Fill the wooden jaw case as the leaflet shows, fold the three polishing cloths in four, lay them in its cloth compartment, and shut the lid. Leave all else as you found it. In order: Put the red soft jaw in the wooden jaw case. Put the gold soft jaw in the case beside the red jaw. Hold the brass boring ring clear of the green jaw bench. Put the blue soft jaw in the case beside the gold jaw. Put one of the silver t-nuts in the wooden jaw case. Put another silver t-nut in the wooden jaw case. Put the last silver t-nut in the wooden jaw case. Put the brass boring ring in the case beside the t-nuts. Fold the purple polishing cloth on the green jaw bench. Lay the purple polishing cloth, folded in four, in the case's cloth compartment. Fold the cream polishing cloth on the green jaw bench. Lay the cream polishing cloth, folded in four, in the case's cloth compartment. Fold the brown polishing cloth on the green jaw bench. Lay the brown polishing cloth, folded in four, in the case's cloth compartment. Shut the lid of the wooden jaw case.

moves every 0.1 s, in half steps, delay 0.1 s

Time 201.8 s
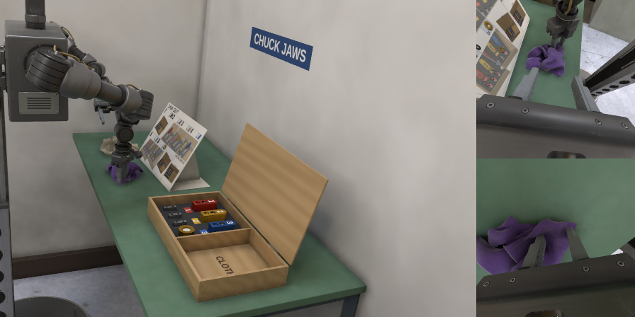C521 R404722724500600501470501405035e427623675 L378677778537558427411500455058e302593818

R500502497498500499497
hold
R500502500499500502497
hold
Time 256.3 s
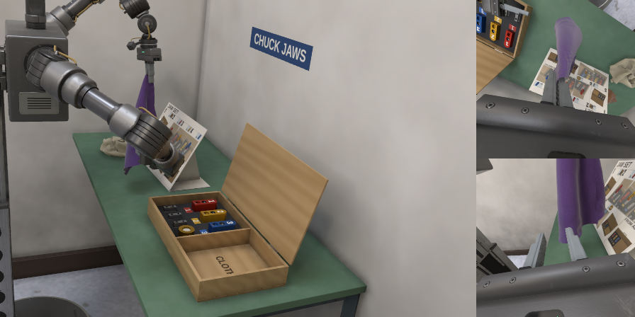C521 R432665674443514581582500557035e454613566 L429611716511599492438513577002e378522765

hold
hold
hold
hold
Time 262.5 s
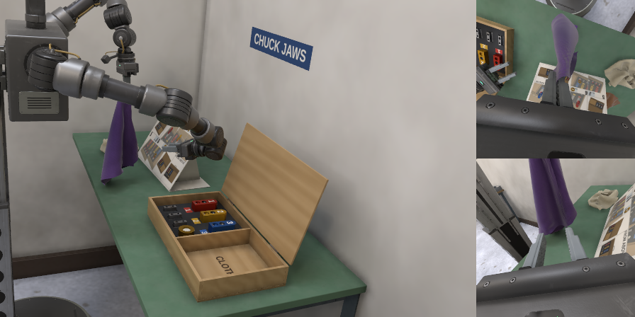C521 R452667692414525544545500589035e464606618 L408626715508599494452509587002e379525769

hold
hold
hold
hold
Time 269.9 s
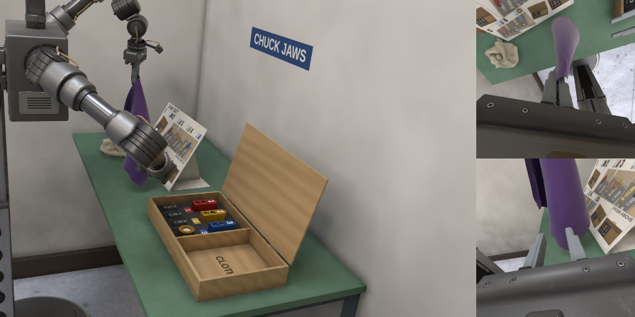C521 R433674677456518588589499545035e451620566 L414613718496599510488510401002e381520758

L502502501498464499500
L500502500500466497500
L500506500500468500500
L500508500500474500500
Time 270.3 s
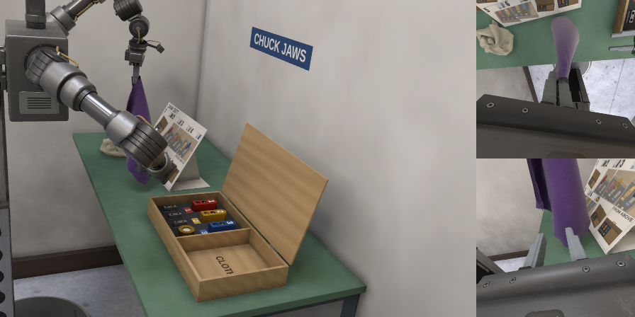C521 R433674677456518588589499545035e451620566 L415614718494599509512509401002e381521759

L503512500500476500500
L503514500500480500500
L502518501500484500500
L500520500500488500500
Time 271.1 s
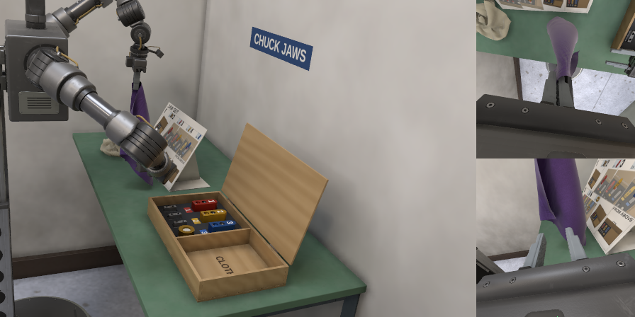C521 R433674677456518588589499545035e451620566 L415620718492599508533510406002e385526760

L499518502500498500500
L499514502
L499512502
L498510499
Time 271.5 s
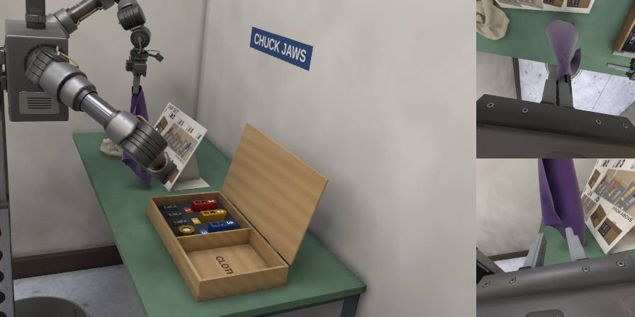C521 R433674677456518588589499545035e451620566 L415623718492599508535510407002e387528760

hold
L500504500
hold
hold
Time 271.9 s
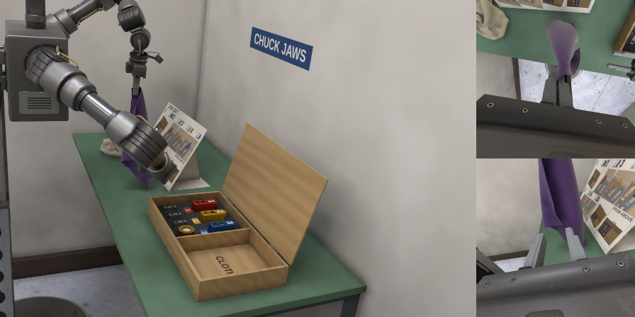C521 R433674677456518588589499545035e451620566 L415625718492599508534510407002e388529760

hold
hold
hold
hold
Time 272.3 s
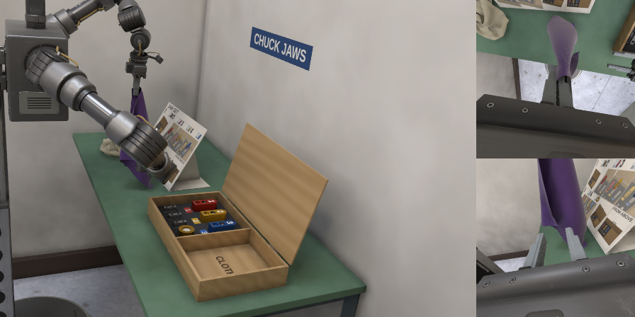C521 R433674677456518588589499545035e451620566 L415625718492599508534510407002e388529760

hold
hold
hold
hold
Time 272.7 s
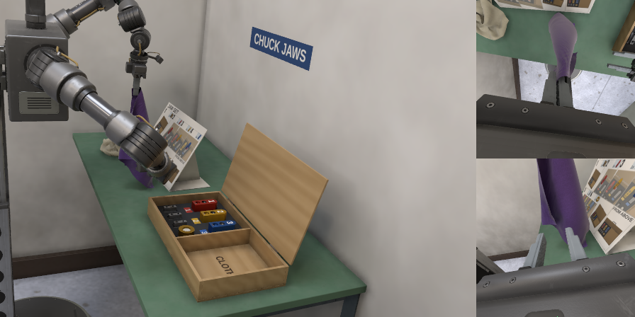C521 R433674677456518588589499545035e451620566 L415625718492599508534510407002e388529760

hold
hold
hold
hold
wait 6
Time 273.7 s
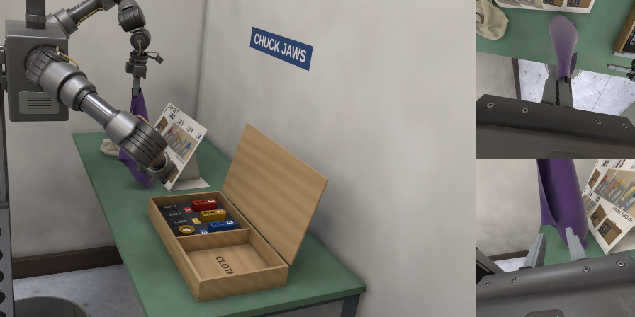C521 R433674677456518588589499545035e451620566 L415625718492599508534510407002e388529760

hold
hold
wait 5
R499502504500496500500
R497504510502490501500
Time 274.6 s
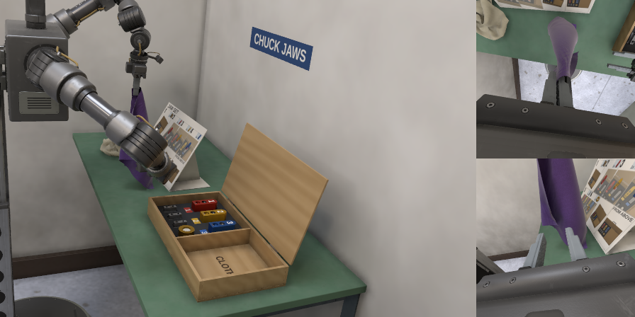C521 R433674677455518588589499545035e451620566 L415625718492599508534510407002e388529760

R496506522502480501500
R496508529502472501500
R494510535503464500500
R494514535503462500500
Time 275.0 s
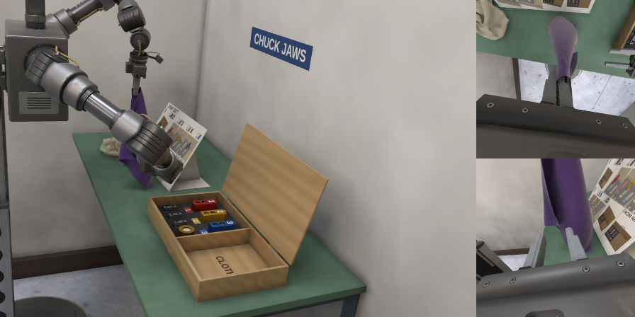C521 R432675681444516581582499557035e454620573 L415625718492599508534510407002e388529760

R495512538504460501500
R496512536503460502500
R494512535503460502500
R494512535503460500500
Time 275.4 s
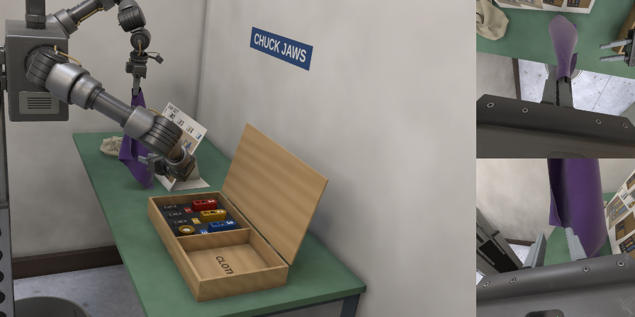C521 R431677688425514565565498576035e459621591 L415625718492599508534510407002e388529760

R494514535503462500500
R497512535503462500500
R494512533503464500500
R491510530503468500500
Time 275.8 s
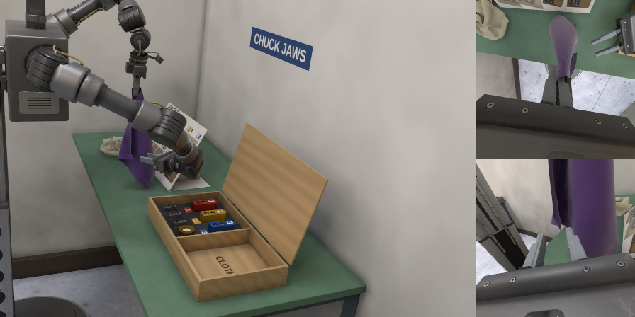C521 R431680694411512545545497589035e460621613 L415625718492599508534510407002e388529760

R481510526503476500500
R473510520502486501500
R467508515500494500500
R462508512
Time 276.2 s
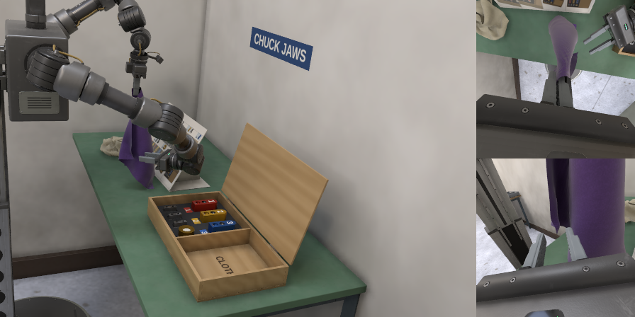C521 R427682699406511532532495595035e457622629 L415625718492599508534510407002e388529760

R462506512
R462508512
R461508513
R461508513
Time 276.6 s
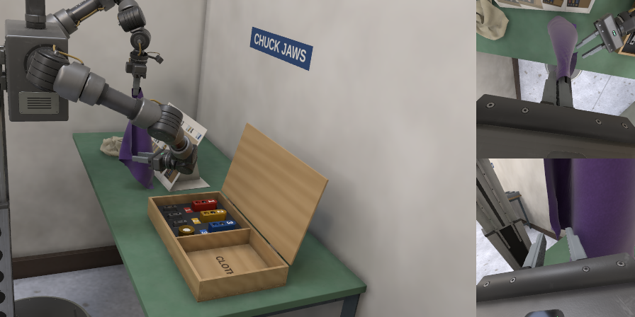C521 R420683701406512532531496595035e456623630 L415625718492599508534510407002e388529760

R463506513
R466506510
R474504508
R481502506
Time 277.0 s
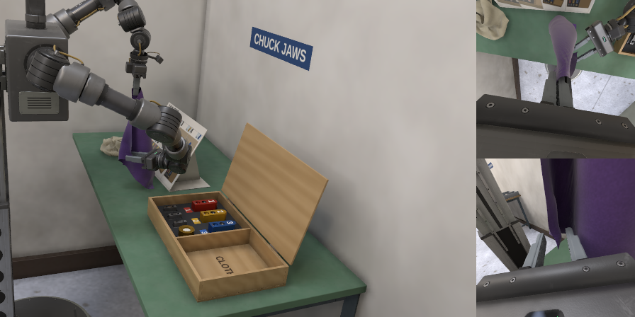C521 R414684703406512532531496595035e456624630 L415625718492599508534510407002e388529760

hold
R496500502
hold
hold
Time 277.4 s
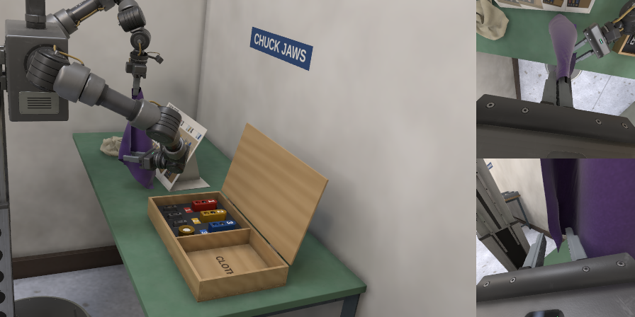C521 R412685704406512532531496595035e455625631 L415625718492599508534510407002e388529760

hold
hold
hold
hold
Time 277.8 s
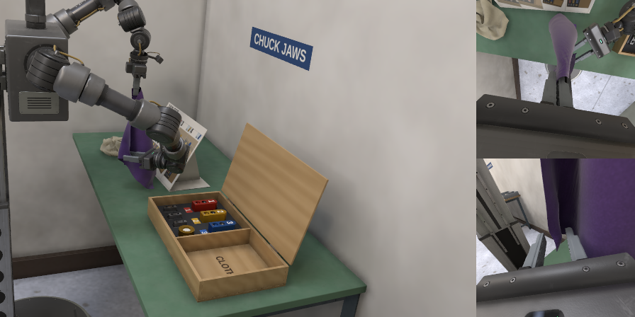C521 R412685704406512532532496595035e455625631 L415625718492599508534510407002e388529760

hold
hold
hold
hold
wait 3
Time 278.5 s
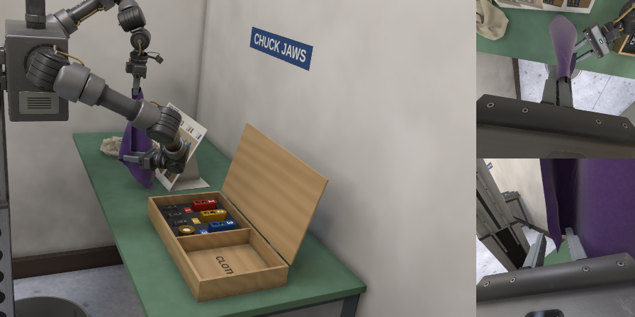C521 R412685704406512532532496595035e455625631 L415625718492599508534510407002e388529760

hold
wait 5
R500500500500500500465
hold
hold
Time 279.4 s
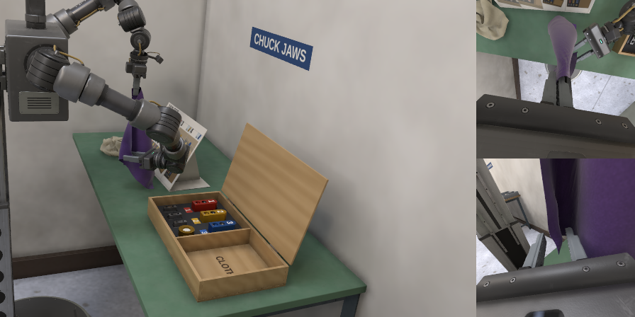C521 R412685704406512532532496595034e455625631 L415625718492599508534510407002e388529760

hold
hold
hold
hold
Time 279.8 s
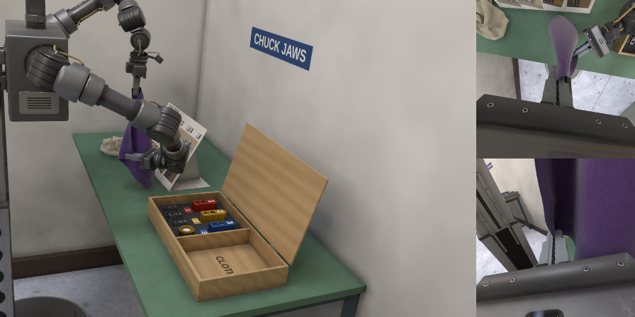C521 R412685704406512532532496595002e455625631 L415625718492599508534510407002e388529760

hold
hold
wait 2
R501498496498502499500 L498500503498504499500
R504494491496504495500 L495500506498508496500
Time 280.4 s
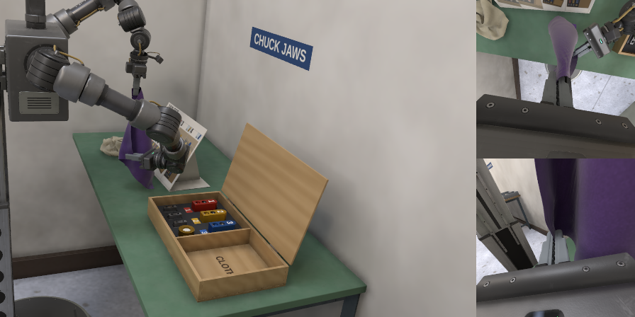C521 R412685704406512532532496595002e455625631 L415625718492599508534510407002e388529761

R508490486493506493500 L493498510498512496500e486492512
R509490484491508491500 L492498511498514496500e485492514
R507488483490508490500 L491500513498518496500e485494517
R510486483491510489500 L493502513496520495500e485498524
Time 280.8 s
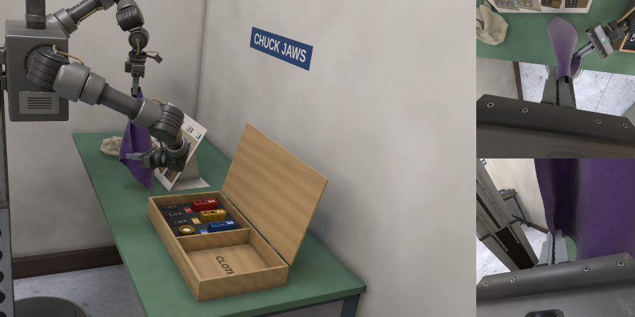C521 R413683702408517534535498594002e458621627 L414625720495600507528508404002e386528762

R511484481489510487500 L492502514496522495500
R512484479487512488500 L491502516496522495500
R514480478485512487500 L490502517495524494500
R514478478486514485500 L490502517495526494500
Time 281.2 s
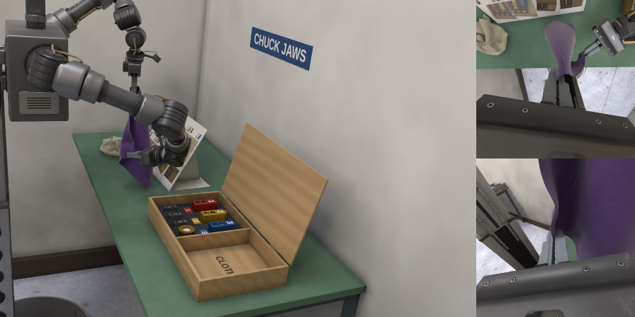C521 R415681699412526539541501591002e462615619 L413625722499600505515505401002e383528767

R515476476486514485500 L489504519495528494500
R515476476485514484500 L489506519496530492500
R516472477485516484500 L489508519496532492500
R515470476483516483500 L490508517496532492500
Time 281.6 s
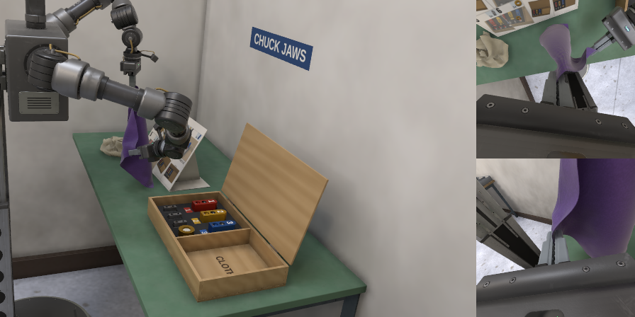C521 R418676694419538544549505587002e465606611 L411626726504600501498501400002e379529773

R515468476483516483500 L490508517495532494500
R516468475483516483500 L488510516493532493500
R518468476481516482500 L488510516493532493500e475514538
R516466477481516482500 L488512516494534491500
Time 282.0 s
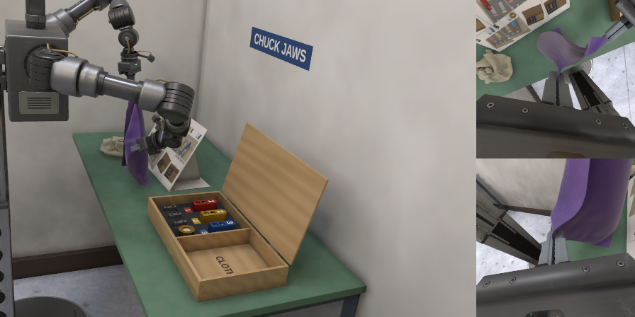C521 R421671690428552547559508580002e467596603 L409628729508600497477499403002e376532781

R514464478482516480500 L491512516494534491500
R515464476482518480500 L491514513494534491500
R514464478481518482500 L491512513494534491500
R515464479481518482500 L491514513496534492500
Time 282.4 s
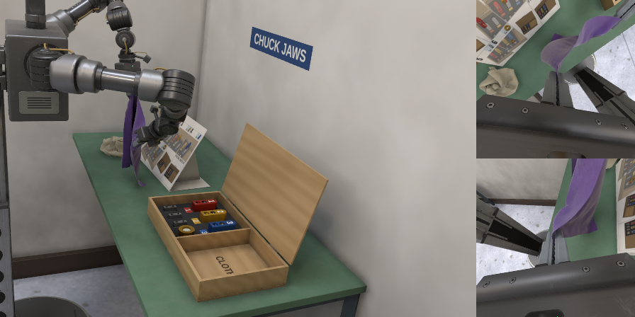C521 R423664686441565547568509572002e467585597 L407630732513599490457497410002e371536788

R514464481483516483500 L492514511496532492500
R513462482483516483500 L493514510495532494500
R513462482483516483500 L494514508493532493500
R512462484483514483500 L493514507493530493500
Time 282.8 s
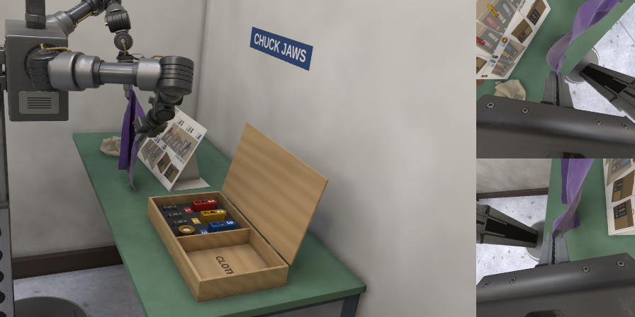C521 R426658682454577545577508563002e466574595 L405633734515598484438497421002e367541795

R511464485485514484500 L493516507496528492500e480522525
R509466487486514485500 L494516505496528492500
R509468487486514485500e487440515 L496514505497526493500
R508468489487512488500 L496512502496524495500
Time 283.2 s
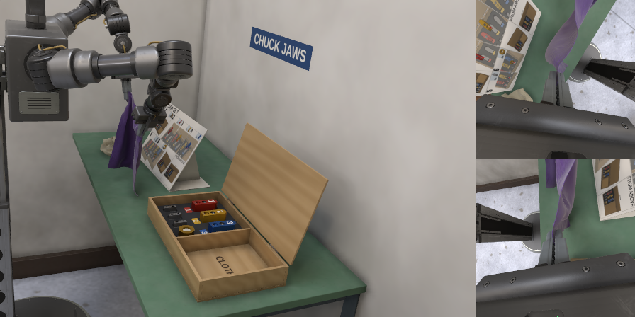C521 R429650679469586541584505554002e463561596 L404636735516596477423497437002e363547801

R509470491487510488500 L496512502496522495500
R507472493488510489500 L496514502496522495500
R505474494489510487500 L496512502496520495500
R505476494490510490500 L497510500496518495500
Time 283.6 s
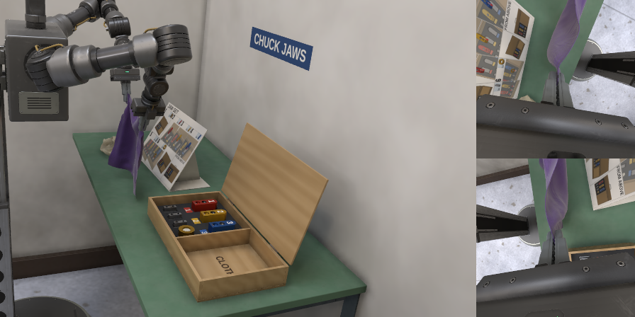C521 R430645677478591535588503547002e461552599 L404639736515595472414499449002e361551804

R505480494491508491500 L498508499498514496500
R504482495493506493500 L498508499498512496500
L498506499498508499500
R501494498
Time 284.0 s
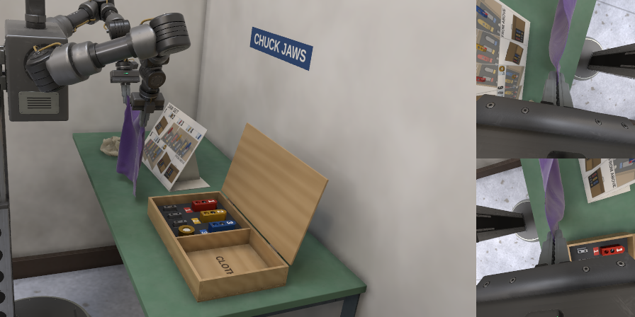C521 R431641676485594532590500543002e459547601 L403640736515594470410500456002e360553805

hold
hold
R500500500
hold
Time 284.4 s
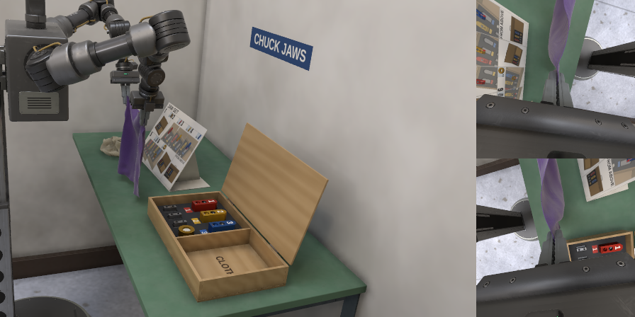C521 R431641676486594531590500543002e459546602 L403641736515594469410500457002e360554806

hold
hold
hold
hold
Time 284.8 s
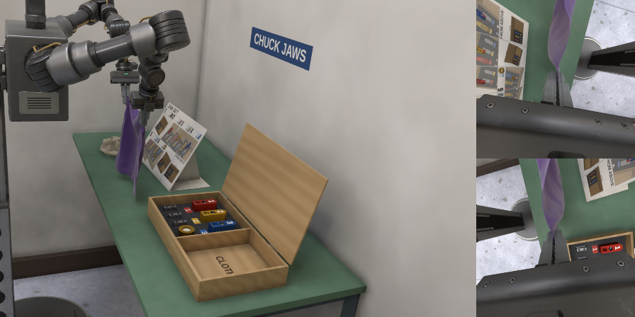C521 R431641676486594531590500543002e459546602 L403641736515594469410500457002e360554806

hold
hold
hold
hold
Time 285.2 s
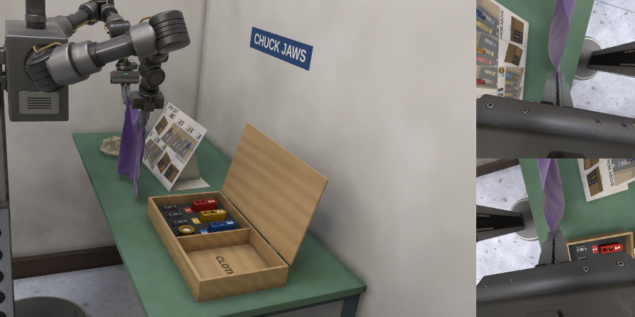C521 R431641676486594531590500543002e459546602 L403641736515594469410500457002e360554806

hold
hold
hold
hold
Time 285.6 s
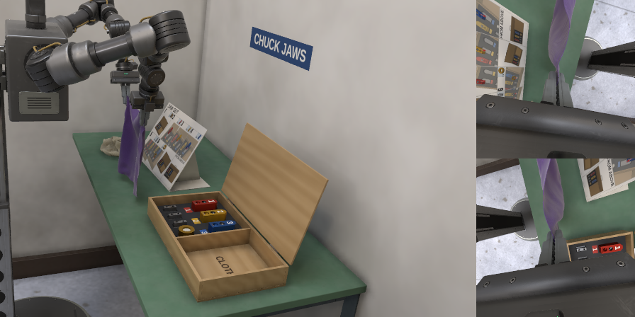C521 R431641676486594531590500543002e459546602 L403641736515594469410500457002e360554806

hold
hold
hold
hold
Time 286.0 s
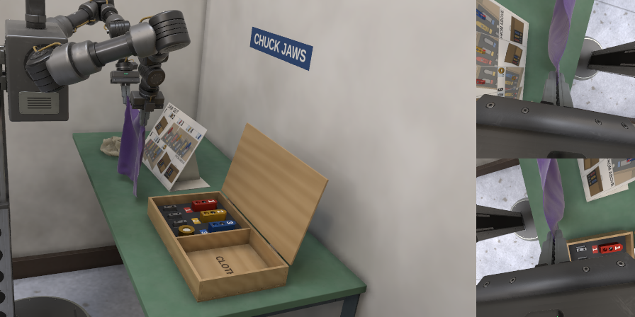C521 R431641676486594531590500543002e459546602 L403641736515594469410500457002e360554806

hold
hold
hold
hold
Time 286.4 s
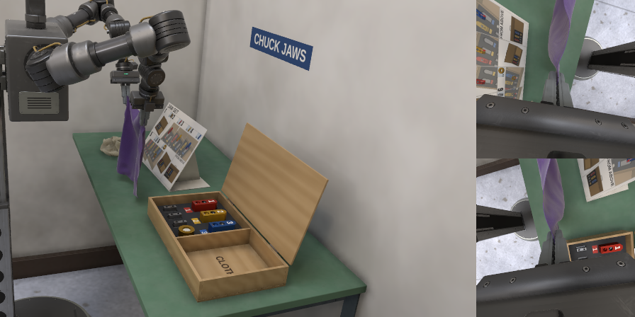C521 R431641676486594531590500543002e459546602 L403641736515594469410500457002e360554806

hold
hold
hold
hold
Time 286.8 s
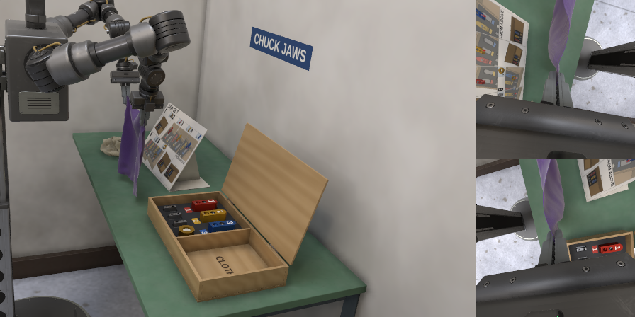C521 R431641676486594531590500543002e459546602 L403641736515594469410500457002e360554806

hold
R494502495499502502500 L494500498500500503500
R486502492496500505500 L486502495500502507500
R473506486491500509500 L471506489499502512500
R464508479488498513500 L459508485499502519500
R451510472483498517500e499498519 L446510483498502523500e514494491
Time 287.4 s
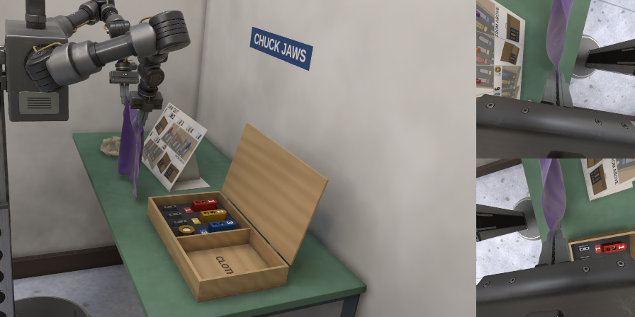C521 R429641675483594529590503543002e459547602 L401641735511594469409497458002e361554805

R445510467480498520500e500498520 L440512481497502528500e515494489
R441510465478498521500 L435512478496502529500
R440512464479500522500 L433514476498502530500
R443514466480500520500 L436514479498502530500
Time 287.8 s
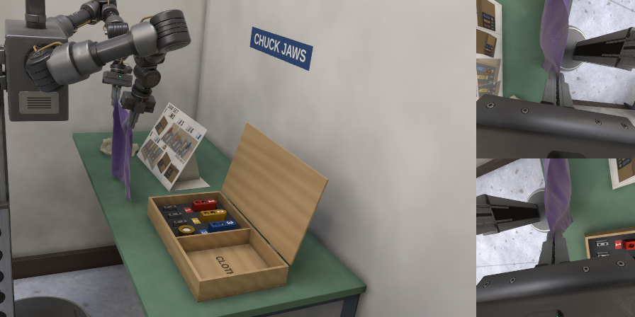C521 R419643669472594518589518542002e459547606 L390643731496594467411482459002e363553803

R448518470482498519500 L445518480498502526500
R462524477484498515500 L459524485498502520500
R475532484489498512500 L471532492498502516500
R492540494 L488540499
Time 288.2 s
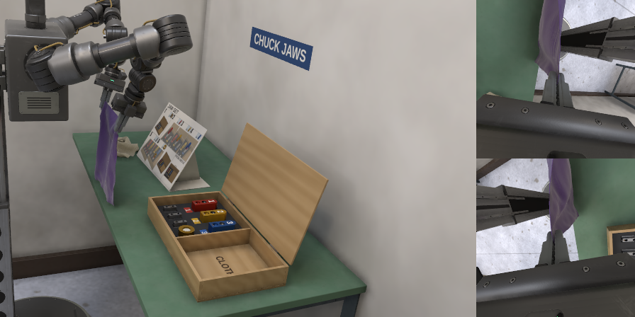C521 R410646663461592506585534540002e460550610 L380646728480592466415467460002e368556802

R503546500498500503500e510534517 L502546504
R514548505 L515548506e518532498
R519548508 L520548510e517532497
R527548514501500498500 L526548512e517530497
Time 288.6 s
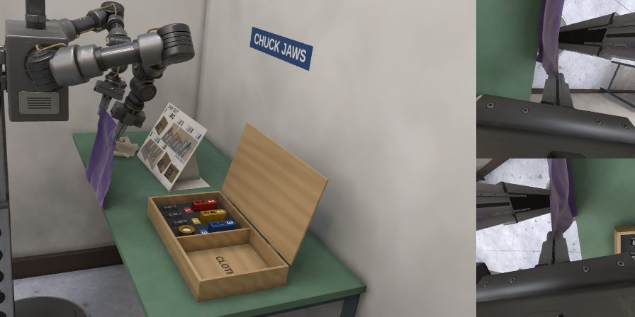C521 R409654663458591504584538539002e462557613 L379654728475591466416462461002e371563802

R531550515 L531550515501500498500
R537550517 L537548517
R538548515501500498500 L539548518
R540548517501500496500 L539548518501500498500
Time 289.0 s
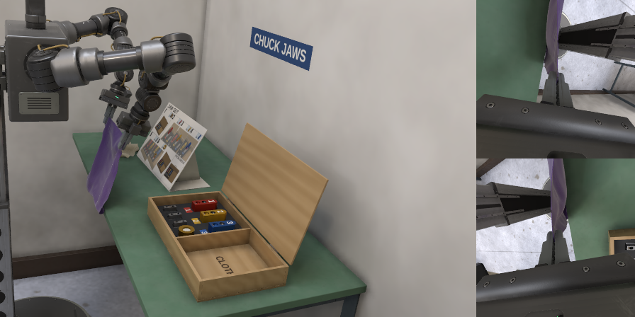C521 R415663666458591504584537539002e464564616 L385663730476591466416463461002e375569801

R539548518 L539548518501500496500
R539548518e506542512 L539546518
R540546519502502497500e506552502 L539546518502500497500
R540542519 L542542520502500497500
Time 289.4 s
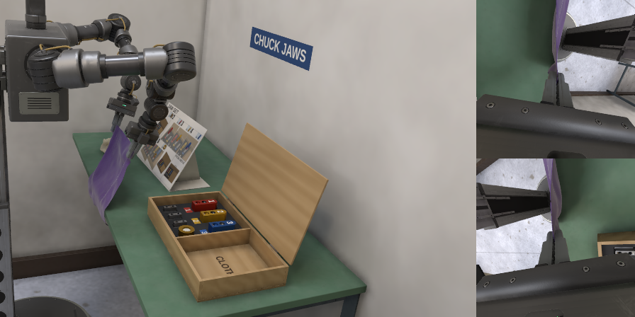C521 R422673669460591504585536539002e465571618 L392672734477591466415464461002e377575800

R543538519504500495500 L543538519504500495500
R546532521502500494500 L546530521502500494500
R548528522503500492500 L546528521503500492500
R547522524503500492500 L548524522503500492500
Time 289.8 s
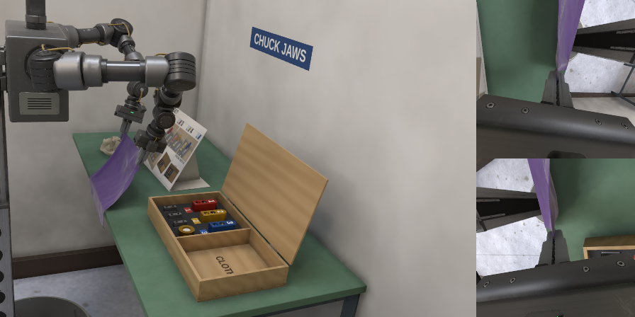C521 R430680673462592506586533540002e466578619 L400680737479592468414467460002e380580798

R548520522504500491500 L548522522504500491500e515506486
R551520522504500491500 L550520524504500491500e515500486
R551522522504500491500 L550520524504500491500e513506489
R550522524503500492500e500522510 L551520522503498492500e515510486
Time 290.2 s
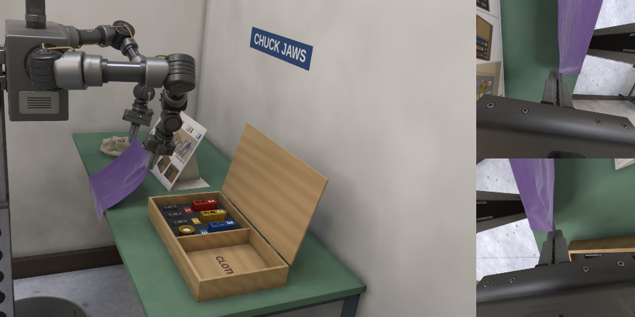C521 R439684677467594507587528540002e466579622 L409684742484594470413472460002e383581796

R550518524503500492500e501528506 L550520524503500492500e515508489
R550522524503502492500 L550522524503500492500e515512489
R549520521504500491500 L548520522506500492500
R543518519503500492500 L543516519505500494500
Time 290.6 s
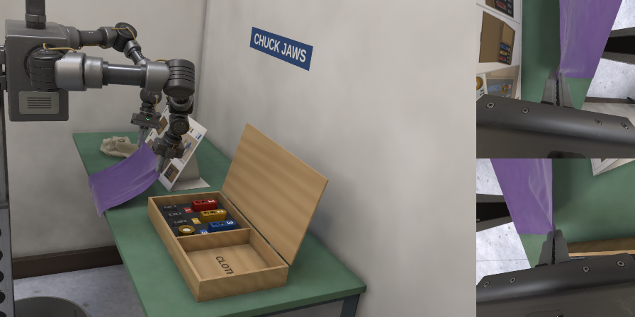C521 R449688681471595509588523541002e466584624 L418688746488595472412477459002e386583794

R537514517505500494500 L537514517505500494500e509518491
R527512514504500495500 L528510513502500494500e503520500
R519508508 L519508508e499520502
R509504504 L509504504
